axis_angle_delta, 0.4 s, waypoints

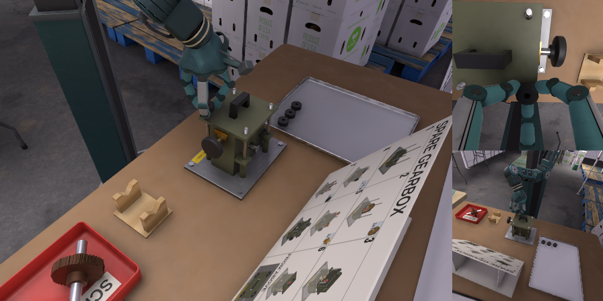R 187 -359 172, 0 0 -100, -97 -26 0, 24, tips 0 -21 151, 17 10 151, -17 10 151. Base. Camera 120 -893 571, 14 69 -70, 98 -19 1

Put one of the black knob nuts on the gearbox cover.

position: 0.0 0.1 -0.6; gripper: 0.9; thumb: 0.0 2.6 -1.4; index: -2.5 -1.9 -1.8; middle: 2.5 -2.0 -1.9
base: 0.0 0.0 0.0
